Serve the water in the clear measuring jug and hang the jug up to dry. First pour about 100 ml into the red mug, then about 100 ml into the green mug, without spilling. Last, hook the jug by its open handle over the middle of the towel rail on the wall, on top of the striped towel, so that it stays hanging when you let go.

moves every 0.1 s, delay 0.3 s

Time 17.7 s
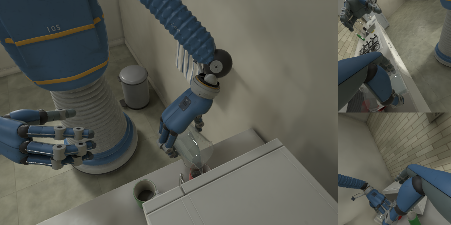C551 R438628342583537542555461426153t526483696i537667699m507668700r478668694e332534389 L515680366519598497587485547098t528489698i537366700m507364699r478362693e463556440

hold
hold
L498499502498500499500
L498502503496500498500
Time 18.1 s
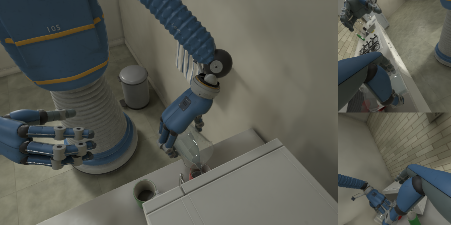C551 R438628342583537542555461426153t526483696i537667699m507668700r478668694e332534389 L515680366519598497587485547098t528489698i537366700m507364699r478362693e463556440

L497507505492500496500
L496512507488500494500
L495515508485500493500
L495517509484500492500e507486509
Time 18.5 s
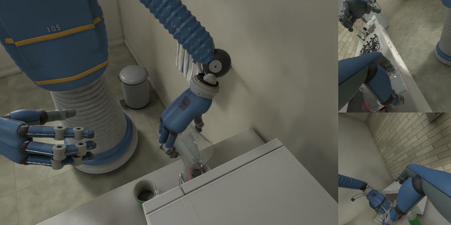C551 R438628342583537542555461426153t526483696i537667699m507668700r478668694e332534389 L515681366520598494587485547098t528489698i537366700m507364699r478362693e463555440

L496514508487500494500
L497510506491501495500
L498504504495501498500
hold
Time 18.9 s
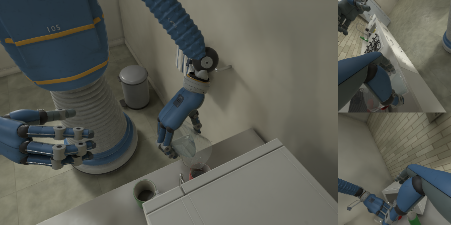C551 R437628342583536542555461426153t526483696i537667699m507668700r478668694e332534389 L515687368529593477585486551098t528489698i537366700m507364699r478362693e462547444

hold
hold
hold
hold
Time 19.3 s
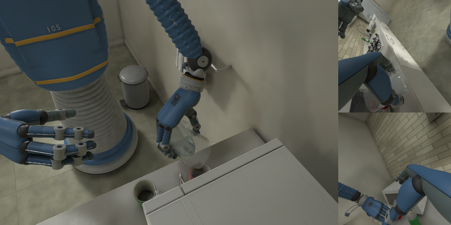C551 R438628342583537542555461426153t526483696i537667699m507668700r478668694e332534389 L514689368530591472585487550098t528489698i537366700m507364699r478362693e464545445

hold
L499498502
hold
hold
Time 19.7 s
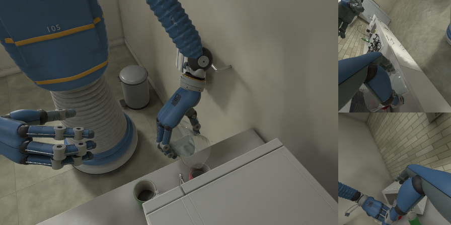C551 R438628342583537542555461426153t526483696i537667699m507668700r478668694e332534389 L514689368530591473585487550098t528489698i537366700m507364699r478362693e464546445

hold
hold
hold
hold
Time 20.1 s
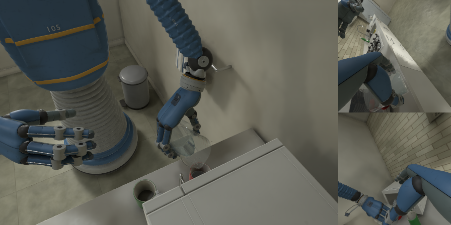C551 R438628342583537542555461426153t526483696i537667699m507668700r478668694e332534389 L514689368530591473585487550098t528489698i537366700m507364699r478362693e464546445

hold
hold
L499497502499500499500
L498497503498500499500
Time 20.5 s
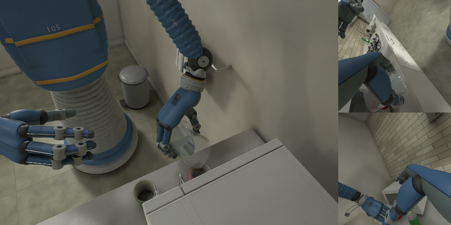C551 R438628342583537542555461426153t526483696i537667699m507668700r478668694e332534389 L514689368530591473585487550098t528489698i537366700m507364699r478362693e464546445

L496496504497500498500
L494496504495501497500
L487495503494503497500
L479496501494505497500
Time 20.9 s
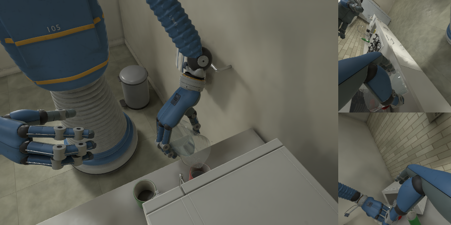C551 R438628342583537542555461426153t526483696i537667699m507668700r478668694e332534389 L514689369531591472585487550098t528489698i537366700m507364699r478362693e464545445

L470495498494508497500
L462495495494510498500
L452496491495512499500
L446497488496514499500
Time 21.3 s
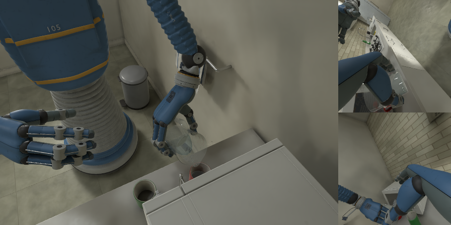C551 R438628342583537542555461426153t526483696i537667699m507668700r478668694e332534389 L511688369533588465586487549098t528489698i537366700m507364699r478362693e463542447

L444498485498515500500
L445499483501515500500
L453499483503513501500e482515486
L460500483506511502500e489517487
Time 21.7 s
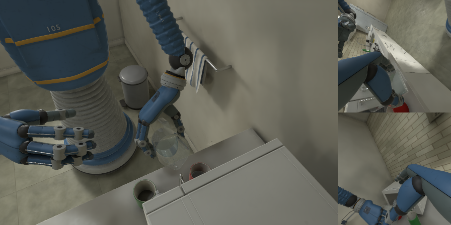C551 R438628342583537542555461426153t526483696i537667699m507668700r478668694e332534389 L493688364529585455593487535098t528489698i537366700m507364699r478362693e457539447

L471500485507508502500e497517489
L480500487507505502500e501518490
L489499490507503502500
L495500493506501502500
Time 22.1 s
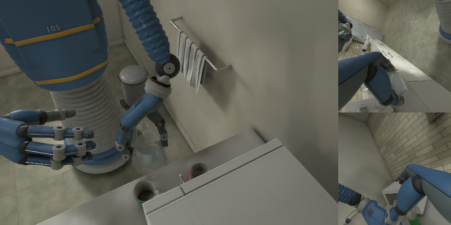C551 R437628342583536542554461426153t526483696i537667699m507668700r478668694e332534389 L479688358522587457597487522098t528488698i537366700m507364699r478362693e451541444

L498500496504500501500e503518491
L500499498e508513494
Le509510497
hold
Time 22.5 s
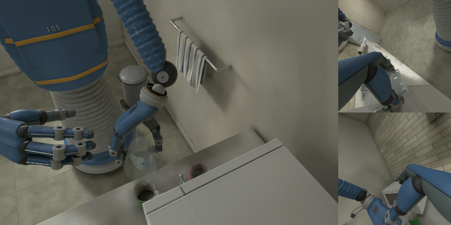C551 R437628342583537542554461426153t526483696i537667699m507668700r478668694e332534389 L476689356519591463597487518098t528489698i537366700m507364699r478362693e450544442

hold
L499497501500500500500
hold
hold
